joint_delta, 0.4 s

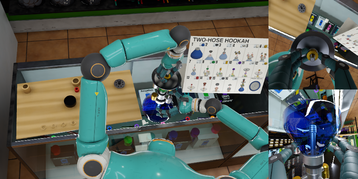R joints 62 56 -52 117 102 -36 -118, 408 31 88, 9 91 -41, -100 8 -2, 86, tips 0 -51 146, 12 58 147, -12 46 147. L joints 144 45 -104 80 -42 92 11, 411 44 294, 1 0 -100, 70 -71 1, 19, tips 0 18 145, 12 -19 146, -12 -17 146. Torso joints 486. Base. Camera -257 95 1190, 54 6 -84, 22 -97 7

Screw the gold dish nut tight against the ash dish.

R498495492495495497498486t500522499i500483501m500483499 L434510609504434544070485t500487495i500511496m500512497 B500500500
